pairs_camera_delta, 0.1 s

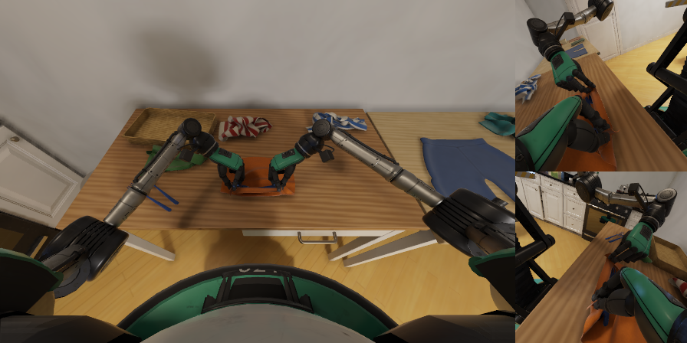R 74 50 575, -4 82 57, -100 -3 -2, 0, tips 14 42 126, 24 49 125, 4 51 127, -10 43 56, -22 42 51. L -79 48 575, 4 82 58, -100 3 2, 0, tips 15 -34 125, 23 -48 125, 8 -48 126, -10 -43 56, -22 -42 51. Base. Head 0 52. Camera 1376, 0 -58 -82

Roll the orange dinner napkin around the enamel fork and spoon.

R: position x=+0 y=-7 z=+11 rotation rx=-2.5 ry=+0.0 rz=+0.0 thumb thumb_x=+3 thumb_y=+24 thumb_z=-9 index index_x=-4 index_y=-10 index_z=-5 middle middle_x=+1 middle_y=-13 middle_z=-7 ring ring_x=+0 ring_y=+0 ring_z=+0 little little_x=+0 little_y=+0 little_z=+0 | L: position x=+0 y=-7 z=+11 rotation rx=-2.5 ry=+0.0 rz=+0.0 thumb thumb_x=+2 thumb_y=-22 thumb_z=-8 index index_x=-3 index_y=+9 index_z=-3 middle middle_x=-3 middle_y=+10 middle_z=-6 ring ring_x=+0 ring_y=+0 ring_z=-1 little little_x=+1 little_y=+0 little_z=+0 | base forward=+0 left=+0 turn_left=+0.0 | head pan=+0.1 tilt=-0.1
